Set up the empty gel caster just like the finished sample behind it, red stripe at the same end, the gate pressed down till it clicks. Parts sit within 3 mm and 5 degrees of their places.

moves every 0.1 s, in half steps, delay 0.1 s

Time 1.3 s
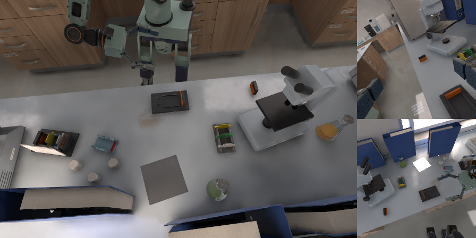C564 R477640396596528499493519402138e441559451

hold
B499500505
B498500519
B496499537
B494499552
B493499560
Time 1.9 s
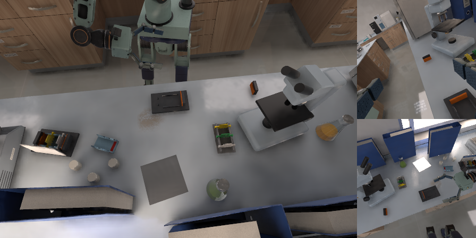C564 R487640398596528508503519402138e445559450

B493498562
B493498557
B494499547
B496500531
B499500513
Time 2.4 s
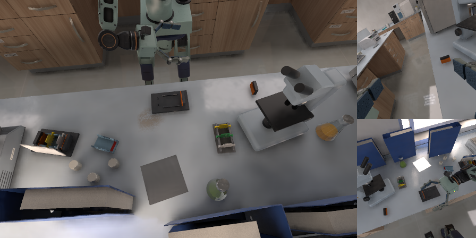C564 R505640406592528526522519404138e454559449

B500497502
B500491499
B500485499
B500479500
B500474500
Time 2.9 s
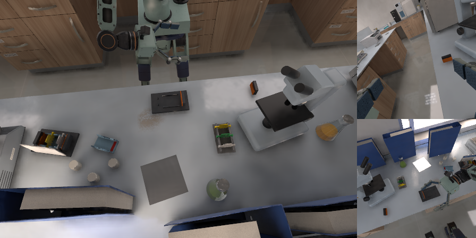C564 R500640406592528527522519404138e451559448

B499470500
B499467500
B499466500
B500464500
B500465500
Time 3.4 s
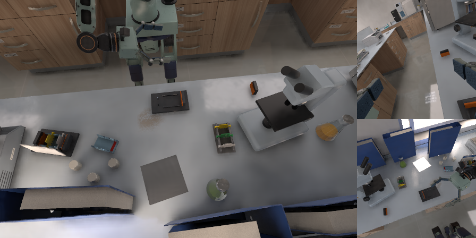C564 R481640404592528527522519404138e431559446

B500467500
B499470500
B499474500
B500478500
B500484500
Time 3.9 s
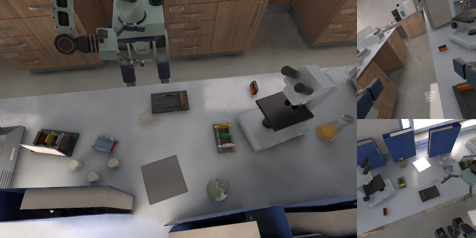C564 R467640403592528527522519404138e418559445

B500490500
hold
hold
hold
hold
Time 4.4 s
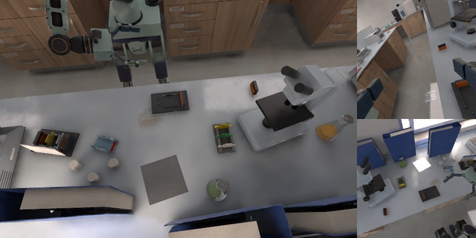C564 R463640402592528527522519404138e413559445

hold
R486510483499502502460
R473522467496504505460
R461534448496506507460
R454540438495508509460
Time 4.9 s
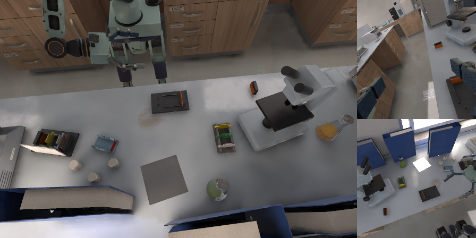C564 R458644396592531524519518403119e411562441

R448546430494510513461
R446548425492512514500
R444548424492514514500
R439548425493516517500
R437548424492516519500
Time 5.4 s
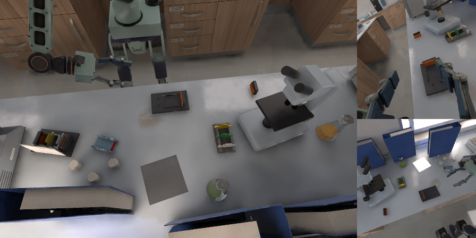C564 R445655378590542514508514401080e406570433

R440546421492516519500
R445544420492516519500
R445544420492516519500
R442546422494518519500
R440550423494518519500
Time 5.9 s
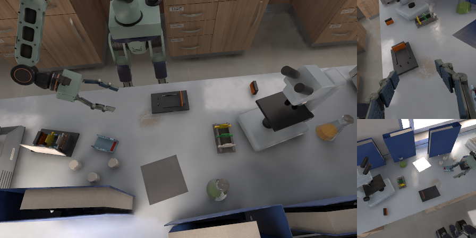C564 R427669355581559497491508401080e401581423

R442548424494516519500
R444546424497516518500
R442550424497516518500
R446552425497516516500
R458554433496514513500
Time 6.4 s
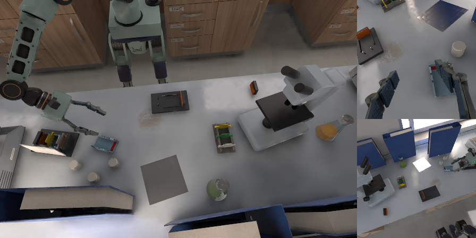C564 R413681336571569487479503402080e399592416

R473552444497512511500
R492544464498508508500
R506532481
R511520493
R507510498499502502500
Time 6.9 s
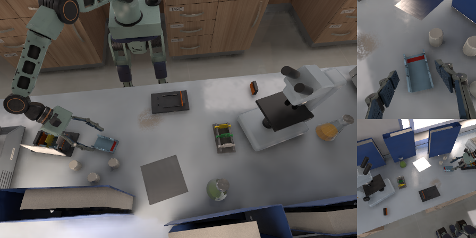C564 R409693326565574482472501404080e399606410

hold
hold
hold
R502506499
R506514500
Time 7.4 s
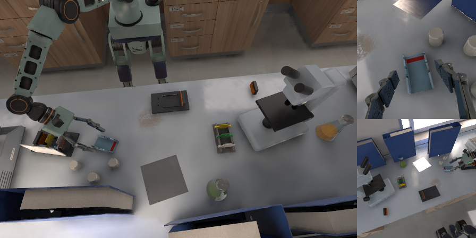C564 R410694326564574481471500404080e399605410

R511522499
R513524500498502499500
R513524498
R512520495
R510514495
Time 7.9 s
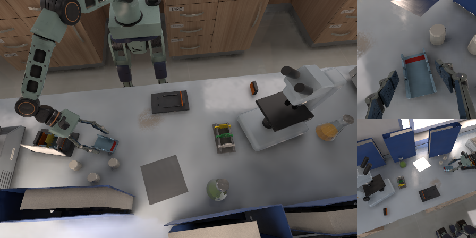C564 R413700325564574480471500404080e400607409

R507508498
hold
R502500501
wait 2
R500500500500500500460
R500500500500500500460
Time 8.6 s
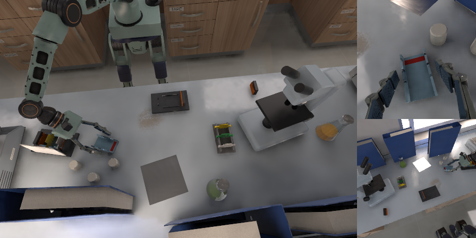C564 R414701325564574480471500404080e400607409

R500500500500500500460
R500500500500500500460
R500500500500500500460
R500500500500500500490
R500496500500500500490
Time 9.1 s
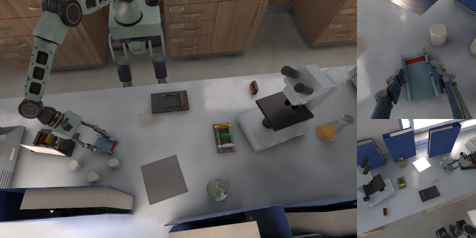C564 R414701325564574480471500404057e400607409

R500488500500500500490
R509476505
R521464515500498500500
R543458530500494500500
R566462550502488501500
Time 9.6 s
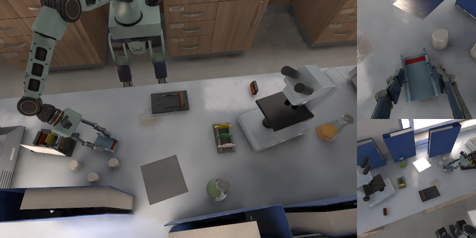C564 R416696326564574480471499404057e402602410

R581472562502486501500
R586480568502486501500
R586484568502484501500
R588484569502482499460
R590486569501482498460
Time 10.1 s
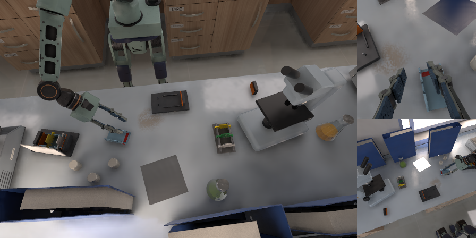C564 R439688344566574488484499401047e413581419

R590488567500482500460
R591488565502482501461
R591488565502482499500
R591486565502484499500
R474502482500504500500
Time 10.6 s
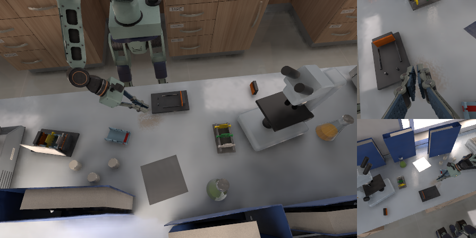C564 R461685360567574498498500400000e421573425

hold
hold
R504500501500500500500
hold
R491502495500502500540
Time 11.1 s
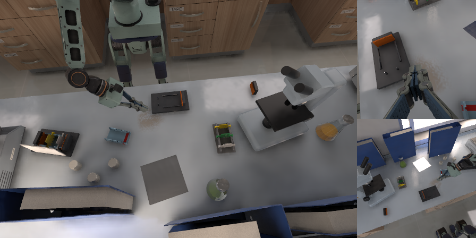C564 R459685358567574497496499400000e420574424

R475502486501502498540
R456502478499504498540
R434504469499508496540
R421502463500510494540
R413502457500512494540
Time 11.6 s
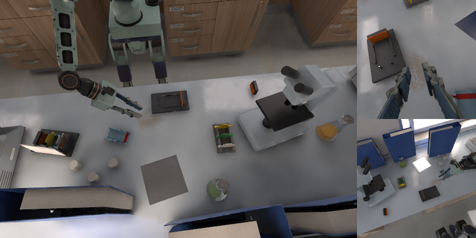C564 R447686353569572494492499400042e413579421

R412504454499514491531
R410508454499514491500
R413512455499512491500
R428518455498510493500
R452522460499508496500
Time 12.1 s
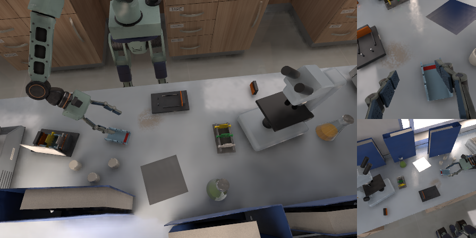C564 R426688342573567487482500402080e402589417

R479524473499506498500
R500522485
R508514494
R505506497
hold
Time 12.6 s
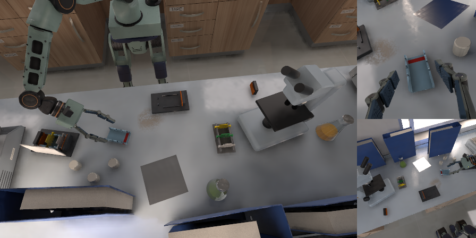C564 R420693336574566483478500402080e398598414

hold
R506508500
R513516498
R520522496
R521524494
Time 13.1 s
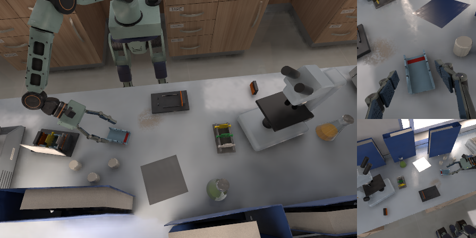C564 R421695335574566483478500403080e399599413

R518522495
R516518496
R513514500
R508512500
hold
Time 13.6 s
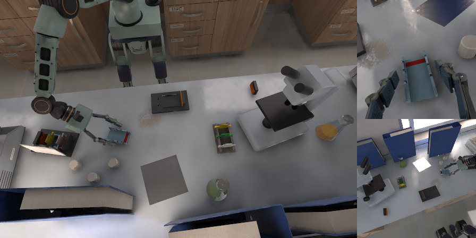C564 R426700334574566483478500403080e400602411

hold
hold
R500500500500500500460
R500500500500500500460
R500500500500500500460
R500500500500500500460
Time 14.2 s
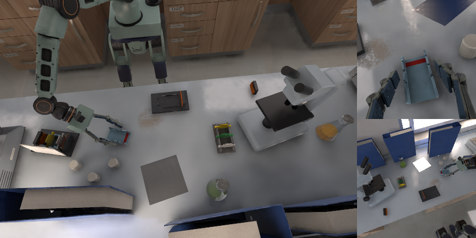C564 R427701334574566483478500403073e400602411

R500500500500500500460
R500500500500500500490
R500496500500500500490
R500488500500500500490
R505476504
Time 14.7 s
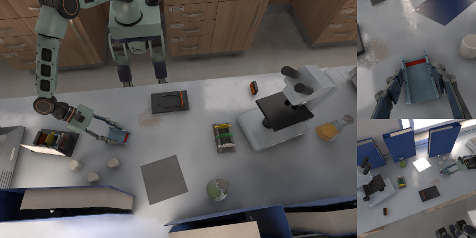C564 R427701334574566483478500403057e400601411

R515464513500498500500
R537458528500494500500
R564462545502490501500
R581472556502486501500
R583480559500484500500
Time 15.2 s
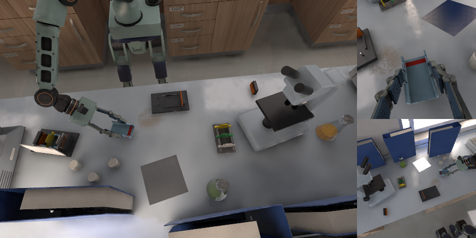C564 R434692340574566485481500402057e404591415

R582484561501484498500
R583482563502484499500
R585482564502484501500
R586484566500484500500
R587486564500484500500
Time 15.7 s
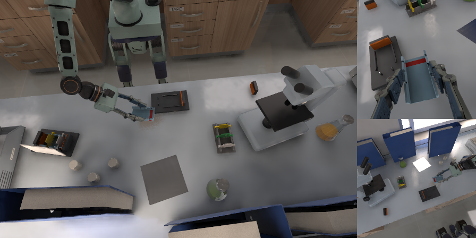C564 R457687357575566496495500400057e413579421

R587486564502484499500
R584488561502486501500
R582494561500488500500
R566504550500492500500
R537516530501494498500
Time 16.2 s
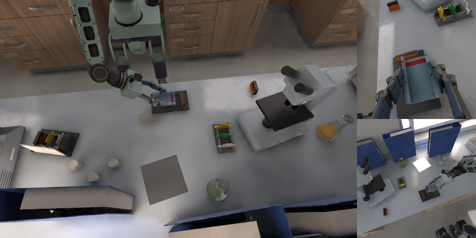C564 R481684374575566506508500400057e423571426

R512520514
R503518505
R499512502
R498510501
hold
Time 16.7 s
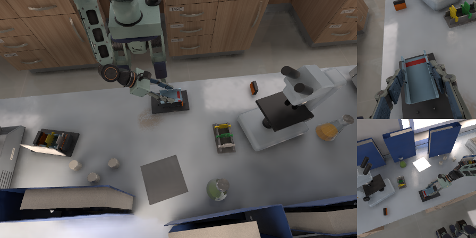C564 R486688378575565508511500401057e424573425

R500502500
hold
hold
hold
R498500501
R493502502499502502500
